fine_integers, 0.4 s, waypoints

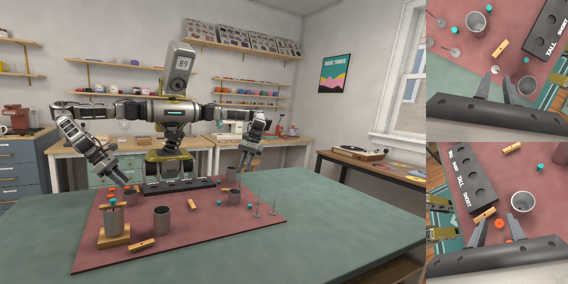R 384 -259 912, 17 65 -74, 97 -25 0, 42. L 451 264 960, 9 -33 -94, -96 -27 0, 26. Base. Camera 1206 -222 1269, -90 38 -22, 38 92 6
38355,-25855,91228,-20425,-15823,-7855,4180,45129,26416,95958,23096,-17532,4074,2558,0,0,0

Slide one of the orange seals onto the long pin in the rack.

38364,-25860,91154,-20345,-15856,-7857,4180,45433,25192,93617,23085,-17565,4075,2558,12,2,10
